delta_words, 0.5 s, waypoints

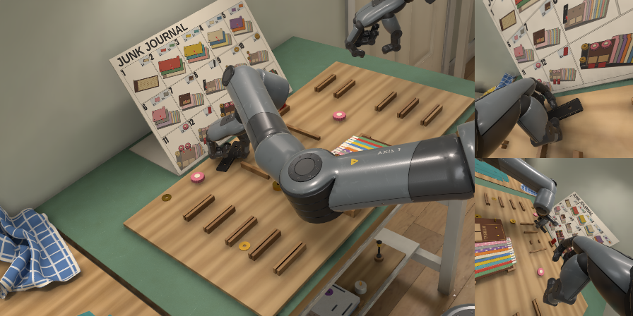R 214 588 1077, -1 100 0, -99 -1 12, 21, tips 17 21 107, 26 72 109, 6 44 75, -13 41 67. L -130 768 1006, -6 100 1, 98 6 -19, 9, tips 16 -26 109, 25 -59 112, 6 -44 75, -13 -40 67. Base. Camera 1581, -9 61 79, 99 14 0

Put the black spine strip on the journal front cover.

R left 1 open 1t500500501i500500500m500500500r500500500 L up 11 near 1 tipaway 0 close 9t502492496i500508494m500500495r500500495 B500500500
